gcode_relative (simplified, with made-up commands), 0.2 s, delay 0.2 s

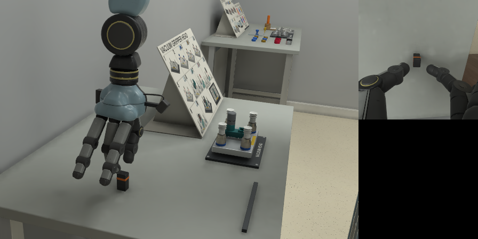R 486 440 76, -1 5 -100, -6 100 5, 34, tips 0 -30 175, 30 124 157, 0 27 178, -30 124 157. Base. Camera 50 1141 488, 37 -86 -35, -91 -41 5

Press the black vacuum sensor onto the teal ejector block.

G91 G1 X-0.2 Y-0.3 Z-10.3 A0.0 B0.0 C0.0 S34.1
